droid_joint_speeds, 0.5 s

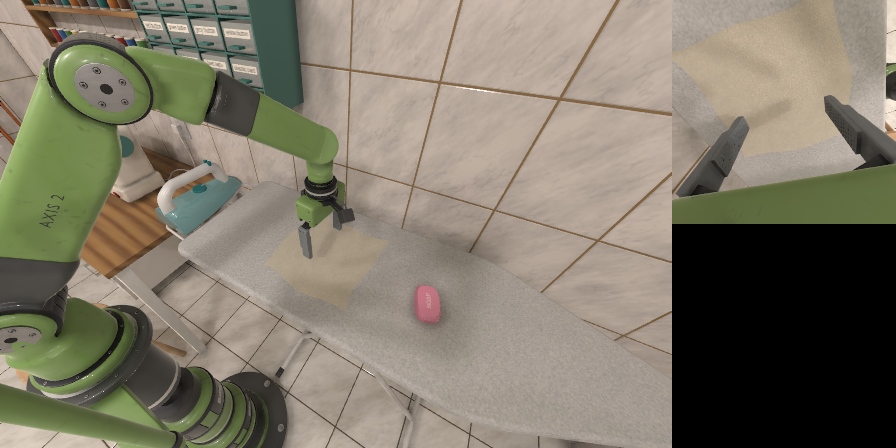R joints 28 38 87 -17 64 52, 409 -214 952, 0 0 -100, -99 13 0, 103. Camera 71 -440 1390, 63 35 -70, 49 -87 0

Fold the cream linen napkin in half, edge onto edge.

[-0.03, 0.17, 0.02, 0.07, -0.24, -0.02, 0.01]
